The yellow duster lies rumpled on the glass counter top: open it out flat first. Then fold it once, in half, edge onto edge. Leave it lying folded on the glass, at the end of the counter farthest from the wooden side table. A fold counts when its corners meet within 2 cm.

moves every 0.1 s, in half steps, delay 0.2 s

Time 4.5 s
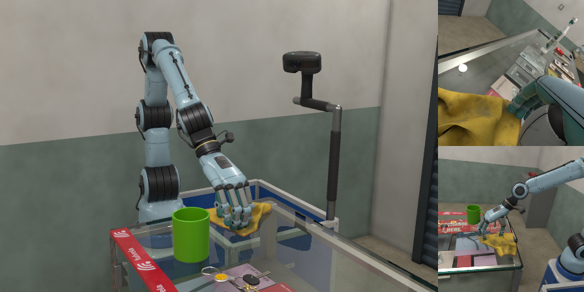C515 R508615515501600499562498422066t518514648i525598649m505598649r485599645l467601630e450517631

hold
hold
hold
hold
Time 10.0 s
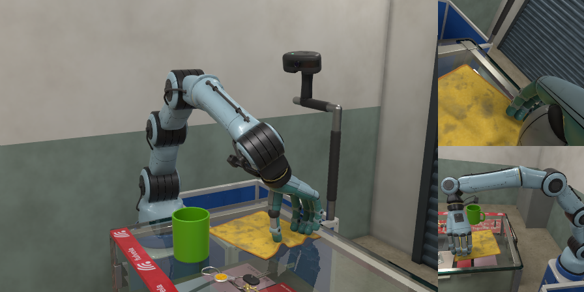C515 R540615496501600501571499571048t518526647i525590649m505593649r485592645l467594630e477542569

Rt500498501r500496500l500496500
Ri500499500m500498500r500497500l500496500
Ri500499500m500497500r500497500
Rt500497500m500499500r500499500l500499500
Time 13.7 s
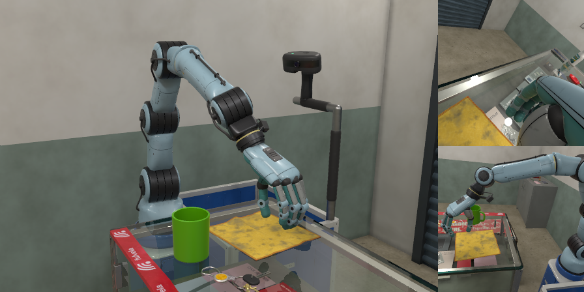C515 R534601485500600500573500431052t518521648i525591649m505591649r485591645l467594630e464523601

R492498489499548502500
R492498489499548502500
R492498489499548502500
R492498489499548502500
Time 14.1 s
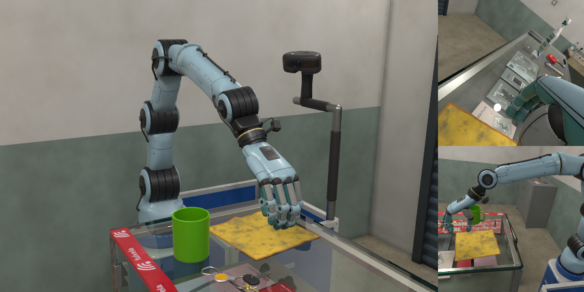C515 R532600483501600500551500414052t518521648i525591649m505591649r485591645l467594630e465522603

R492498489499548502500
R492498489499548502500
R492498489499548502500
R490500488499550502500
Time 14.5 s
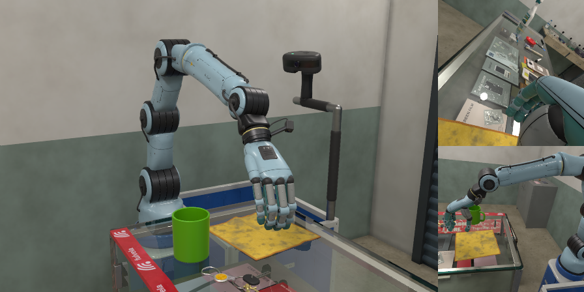C515 R531600482501600500525500403052t518521648i525591649m505591649r485591645l467594630e467523603

R492500489499550502500
R490502488499550502500
R490500488499548502500
R492500489501548503500
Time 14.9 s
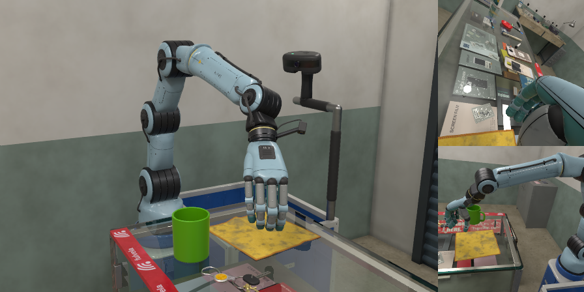C515 R529600480501600500496500400052t518521648i525591649m505591649r485591645l467594630e470524601

R492500489501548503500
R490500488502548501500
R490500488500548500500
R492502489499548502500
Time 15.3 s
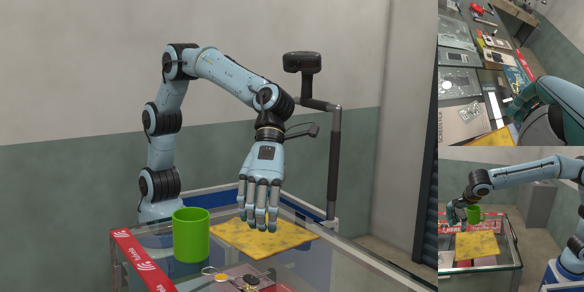C515 R528600478501600499468500405052t518521648i525591649m505591649r485591645l467594630e474526597

R492500489501548503500
R494500490501542503500
R493500492502534501500
R496500495500524500500
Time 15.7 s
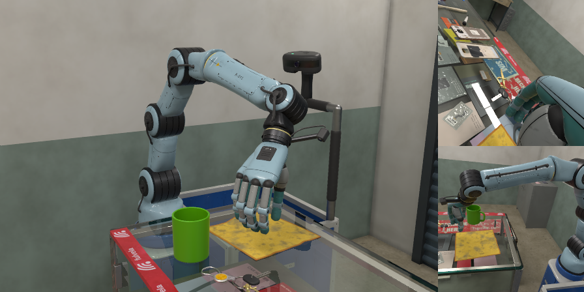C515 R526600476501600499443500418052t518521648i525591649m505591649r485591645l467594630e479529592

R497500496500516500500
R498500499
hold
hold
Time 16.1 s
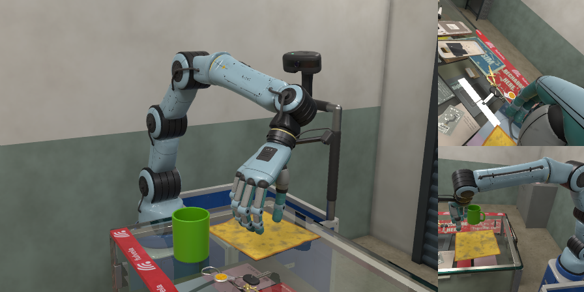C515 R526600475501600499432500427052t518521648i525591649m505591649r485591645l467594630e481531589

R495508502502508501500
R489516503502516501500
R483526507500524500500
R478534507500530500500
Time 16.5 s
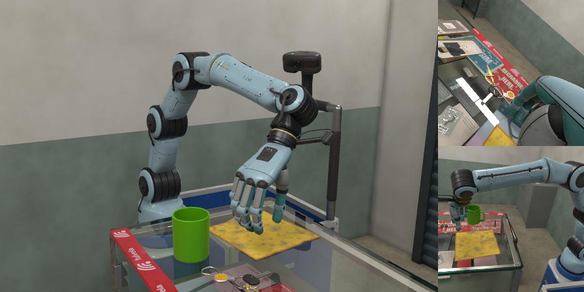C515 R525600475500600500430500429052t518521648i525591649m505591649r485591645l467594630e481532588

R480544508500526500500
R484552505500520500500
R491550504
R495544502
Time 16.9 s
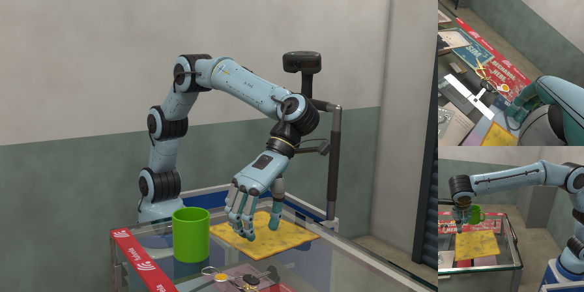C515 R522607476501600499420500440052t518521648i525591649m505591649r485591645l467594630e482533586

R497536501
R499530502t500501500i500498500m500499500r500498500l500499500
R504518502t500504500i500495500m500496500r500495500l500495500
R504508505m500496500r500495500
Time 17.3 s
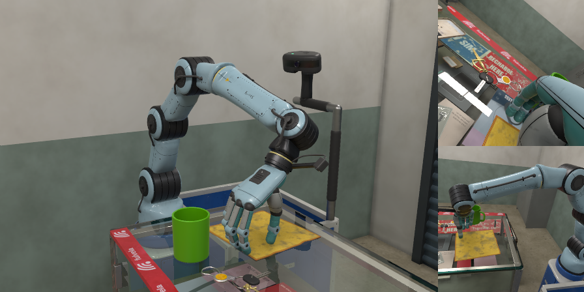C515 R521613476500600499418500443052t518521648i525591649m505591649r485591645l467594630e483534586

R506504505t500504500i500495500m500496500r500495500l500495500
R508504506t500504500i500495500m500496500r500495500l500495500
R508504506i500495500m500496500r500495500l500495500
R508504506t500503500i500495500m500496500r500495500l500495500
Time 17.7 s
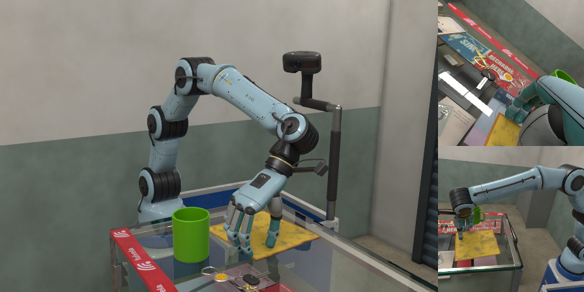C515 R522615477501600499418500443044t518525648i525585649m505586649r485585645l467588630e483535586

R508504506t500503500i500495500m500496500r500495500l500495500
R510504507i500495500m500496500r500495500l500495500
R510504507t500503501i500495500m500496501r500495500l500495500
R510504507t500503501i500495500m500496501r500495500l500495500
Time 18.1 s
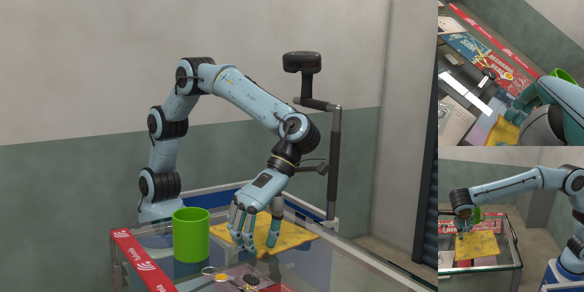C515 R523615478500600499418500443034t518529647i525580649m505581649r485579645l467581630e484535586

R510504507t500503500i500494500m500495500r500495500l500495500
R509506505t500504500i500494500m500494500r500495500l500495500
R509506505t500504500i500494500m500494500r500495500l500495500
R508504506i500494500m500495500r500495500l500495500
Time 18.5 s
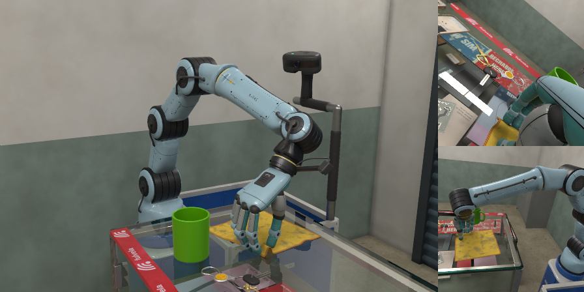C515 R525615479501600499418500443022t518535648i525573649m505576649r485572645l467575630e484535586

R510504507t500504501i500494500m500494500r500495500l500494500
R510504507t500504501i500494500m500494500r500495500l500494500
Rt500504500i500494499m500494499r500495500l501494500
Rt500505500i500493500m500494500r500495500l501494500
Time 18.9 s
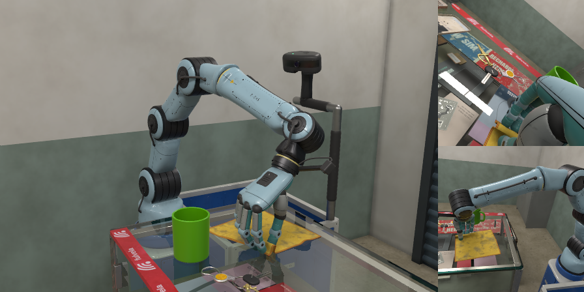C515 R526615480500600499418500443012t518539648i525567650m505570649r485567645l467569630e485535587

Rt500505500i500494500m500495500r500494500l500494500
Rm500495500r500495500
R500506500t500506500i500495499m500495500
Rt500506498m500498499
